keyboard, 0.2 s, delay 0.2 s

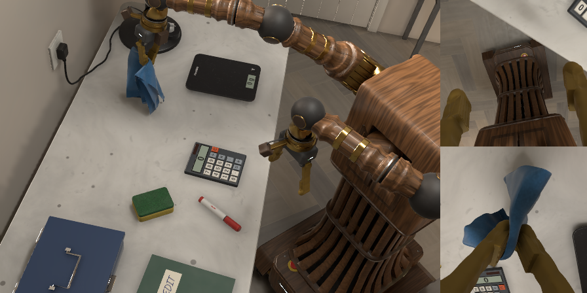R -101 1044 1155, -13 99 -6, 67 14 73, 3. L 267 1046 797, 0 100 0, -57 0 82, 100. Camera 1965, 7 77 64, 100 -10 0

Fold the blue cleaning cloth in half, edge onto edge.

R> a19 f1 s2 k1 e12 j4 x3
